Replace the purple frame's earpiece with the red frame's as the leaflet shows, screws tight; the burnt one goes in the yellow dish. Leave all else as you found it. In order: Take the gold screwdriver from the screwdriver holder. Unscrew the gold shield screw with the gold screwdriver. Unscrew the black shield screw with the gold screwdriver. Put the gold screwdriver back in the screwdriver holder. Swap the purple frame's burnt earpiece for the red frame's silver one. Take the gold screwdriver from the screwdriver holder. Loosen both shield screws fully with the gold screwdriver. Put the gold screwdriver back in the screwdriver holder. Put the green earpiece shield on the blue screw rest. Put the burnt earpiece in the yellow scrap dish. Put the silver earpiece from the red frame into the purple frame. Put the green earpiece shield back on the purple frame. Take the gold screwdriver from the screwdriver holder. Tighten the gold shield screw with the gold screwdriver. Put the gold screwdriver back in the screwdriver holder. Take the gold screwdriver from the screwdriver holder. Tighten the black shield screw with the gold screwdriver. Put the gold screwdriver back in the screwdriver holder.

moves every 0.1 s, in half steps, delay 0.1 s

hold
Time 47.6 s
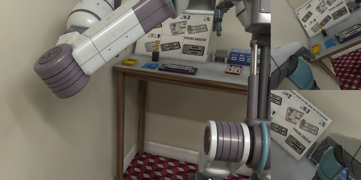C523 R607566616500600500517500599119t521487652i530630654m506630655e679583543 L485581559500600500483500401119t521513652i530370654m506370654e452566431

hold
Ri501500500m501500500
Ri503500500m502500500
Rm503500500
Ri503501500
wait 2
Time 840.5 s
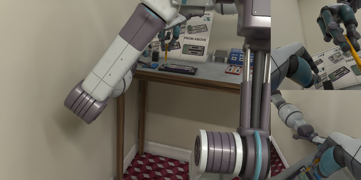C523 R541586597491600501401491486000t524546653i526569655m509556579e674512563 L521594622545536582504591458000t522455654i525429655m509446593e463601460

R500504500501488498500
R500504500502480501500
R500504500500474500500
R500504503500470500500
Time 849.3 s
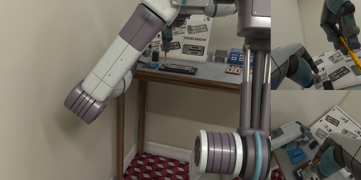C523 R541586597501600509477492597000t524547653i526570655m509556579e660512567 L521594622545536582504591458000t522455654i525429655m509446593e463601460

R502504501499464502500
R502502501499466502500
R500502503500466500500
R502500504500466500500
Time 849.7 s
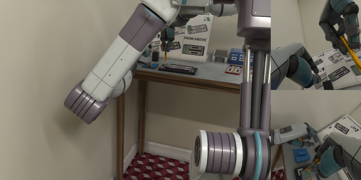C523 R541586597499600508454492588000t524546653i526570655m509556579e668510565 L521594622545536582504591458000t522455654i525429655m509446593e463601460

R502498504499464502500
R503498502499464502500
R503496502499466502500
R500494500499468502500
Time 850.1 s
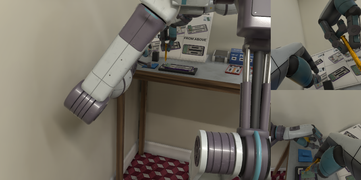C523 R542585598497600508433493574000t524546653i526570655m509556579e673507564 L521594622545536582504591458000t522455654i525429655m509446593e463601460

R499494502502472501500
R500496503502478501500
R500496503499484502500
hold
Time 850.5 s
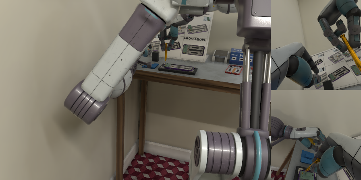C523 R542585598496600508420492560000t524546653i526570655m509556579e676503563 L521594622545536582504591458000t522455654i525429655m509446593e463601460

hold
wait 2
R500498500
R501496498
R500496497500508500500
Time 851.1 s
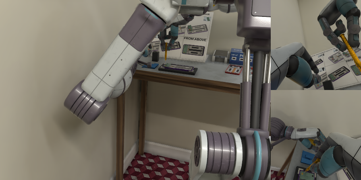C523 R541584598495600507419492558000t524546653i526570655m509556579e676502563 L521594622545536582504591458000t522455654i525429655m509446593e463601460

R500498497500518500500
R500500497500528500500
R500500497501538498500
R500500497501548498500
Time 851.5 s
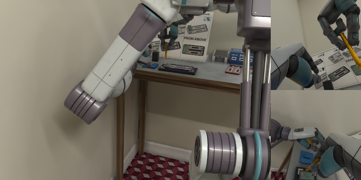C523 R542584597495600507427492568000t524546653i526570655m509556579e676504563 L521594622545536582504591458000t522455654i525429655m509446593e463601460

R497500498501558498500
R497502498501570498500
R497502498501580498500
R497500500501584498500
